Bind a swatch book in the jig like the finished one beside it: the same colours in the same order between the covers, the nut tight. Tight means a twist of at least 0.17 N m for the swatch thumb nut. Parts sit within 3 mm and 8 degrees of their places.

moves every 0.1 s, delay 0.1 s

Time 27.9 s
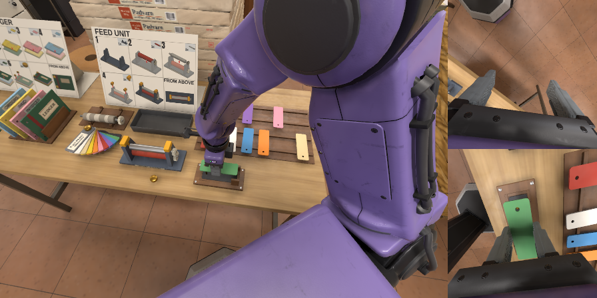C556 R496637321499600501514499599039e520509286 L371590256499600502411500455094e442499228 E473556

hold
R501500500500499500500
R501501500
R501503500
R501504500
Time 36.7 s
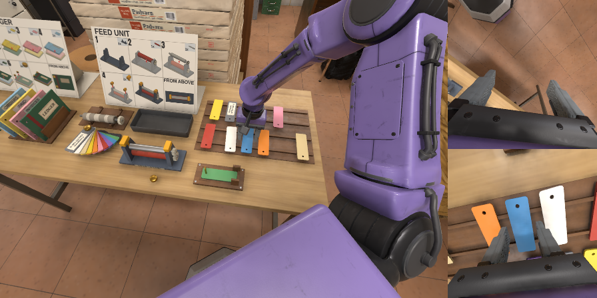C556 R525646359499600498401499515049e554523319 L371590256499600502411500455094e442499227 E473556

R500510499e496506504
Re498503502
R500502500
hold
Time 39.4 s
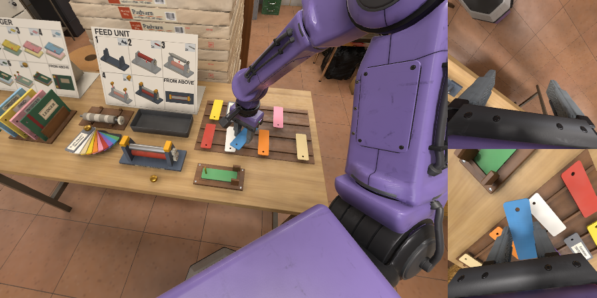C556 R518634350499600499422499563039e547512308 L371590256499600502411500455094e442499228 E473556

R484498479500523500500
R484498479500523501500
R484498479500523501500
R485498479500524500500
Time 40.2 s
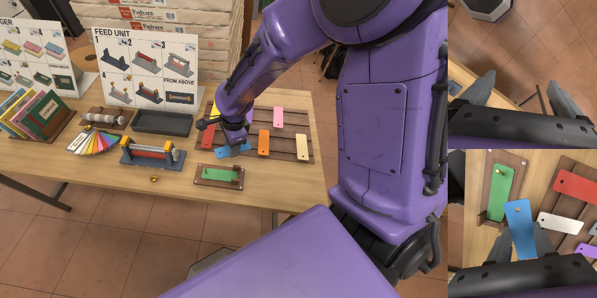C556 R507633335498600500468499595039e532508296 L371590256499600502411500455094e442499228 E473556

R485498479500523500500
R484498479500524501500
R484500479500523501500e487498483
R484502480500520501500e488500485
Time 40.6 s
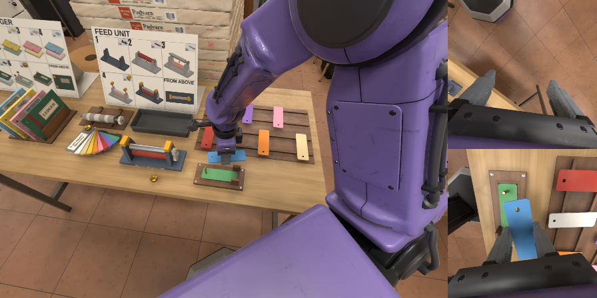C556 R501632328498600501495499600039e526507289 L371590256499600502411500455094e442499228 E473556

R485504481499516500500e488501489
R488508484e490503495
R492510489e494504502
R496511494500501500500e498504507
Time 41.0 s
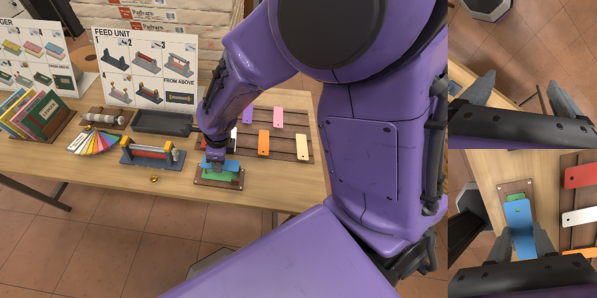C556 R496634322498600501512499599039e522507285 L371590256499600502411500455094e442499228 E473556

R498509498e500503509
hold
R500502500
hold
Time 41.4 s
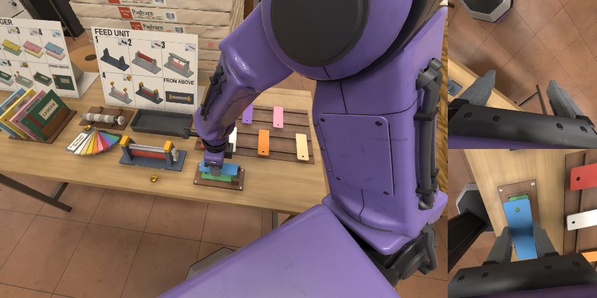C556 R495637321498600501513499599039e521508287 L371590256499600502411500455094e442499228 E473556

hold
R501501500
R501502501
R501503501
R500504500
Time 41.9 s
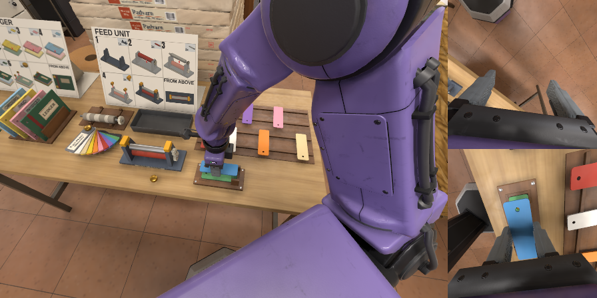C556 R496637321498600501513499599039e521509288 L371590256499600502411500455094e442499228 E473556

R500504500
R500504500
R500505500
R500506500
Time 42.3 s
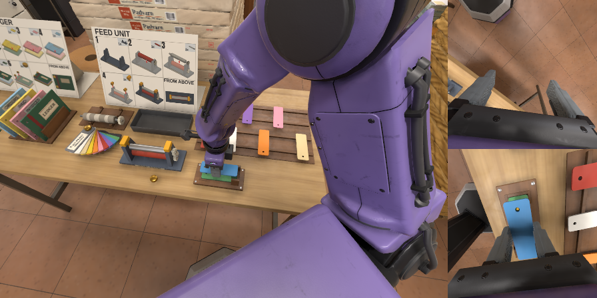C556 R496639321498600501513499599039e521509289 L371590256499600502411500455094e442499228 E473556

R500507500
R500508500
R500510500
R500512500
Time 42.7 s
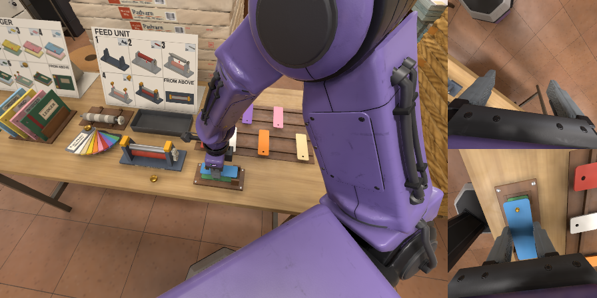C556 R495641321498600501513499599039e519511290 L371590256499600502411500455094e442499228 E473556

R500514500
R499513500
R499511500
R499508500
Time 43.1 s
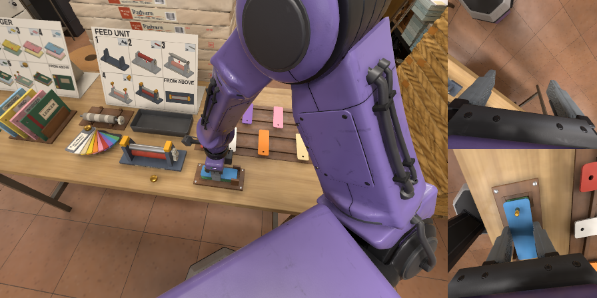C556 R495646321498600501513499599039e517513293 L371590256499600502411500455094e442499228 E473556

hold
hold
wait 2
R500502500
R500504500
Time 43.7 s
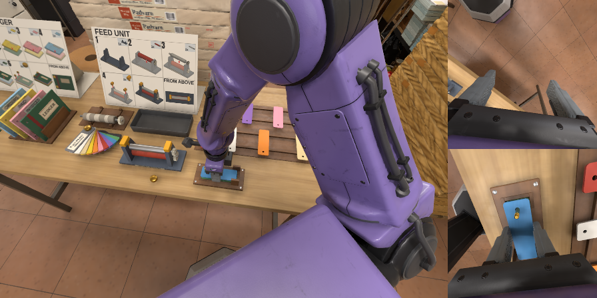C556 R495647321498600501513499599039e516515294 L371590256499600502411500455094e442499228 E473556

R500505500
R500505500
hold
hold
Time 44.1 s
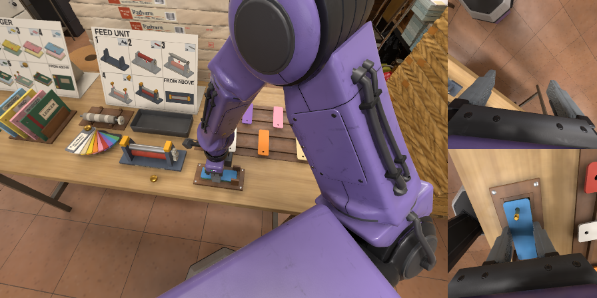C556 R495649321498600501513499599039e516515295 L371590256499600502411500455094e442499228 E473556

hold
hold
R500500500500501500514
R500500500500501500510
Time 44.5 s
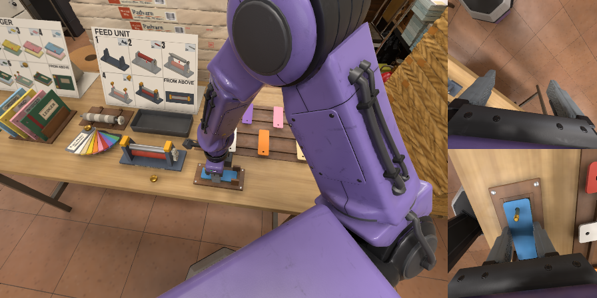C556 R495649321498600501513499599040e515516295 L371590256499600502411500455094e442499228 E473556

hold
hold
R501500500
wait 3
R500490500
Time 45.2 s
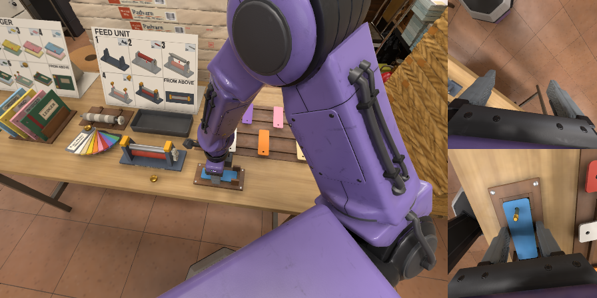C556 R495649321498600501514499599049e515516295 L371590256499600502411500455094e442499228 E473556

R500480501
R501468504
R504462509500499500500
R509468521500494500500
